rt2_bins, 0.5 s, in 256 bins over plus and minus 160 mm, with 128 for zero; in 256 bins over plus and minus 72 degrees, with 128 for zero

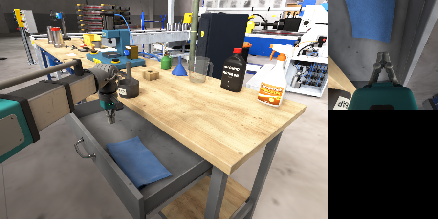R 426 -558 891, 0 0 -100, -1 100 0, 0. Camera -212 -296 1277, 68 -58 -45, -64 -77 2

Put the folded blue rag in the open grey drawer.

0 128 128 97 128 128 128 255
